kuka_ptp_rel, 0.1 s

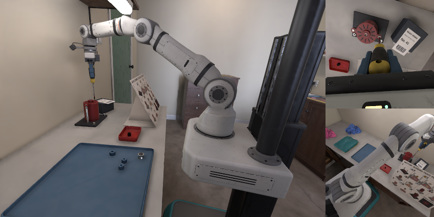R joints 14 52 43 -1 85 -44, 750 -174 1051, 0 -1 -100, 49 -87 1, 31. Torso joints 484. Base. Camera 156 613 1164, 19 -93 -31, -97 -22 6

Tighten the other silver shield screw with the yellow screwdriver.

PTP_REL {A1 -0.08, A2 -0.12, A3 0.23, A4 -0.11, A5 -0.23, A6 -8.50}
GRIP(21.8)
